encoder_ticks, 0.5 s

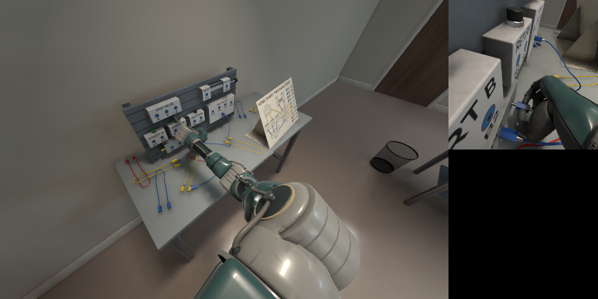R joints 32 24 -6 65 -17 -77 108, 646 -458 824, 46 -8 -88, -19 -98 0, 3, tips 18 34 106, 19 58 108, 6 46 63, -10 43 56, -22 42 51. Torso joints 727. Base. Head -50 48. Camera 103 -65 1447, 43 -51 -74, -77 -64 0
2413,2319,1975,2785,1853,1172,3280,3,18,34,106,19,58,108,6,46,63,-10,43,56,-22,42,51,727,0,0,2048,1478,2593

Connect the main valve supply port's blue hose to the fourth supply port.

2432,2315,1971,2758,1849,1182,3281,0,21,53,95,21,41,98,6,45,63,-10,43,55,-22,42,51,727,0,0,2048,1480,2593
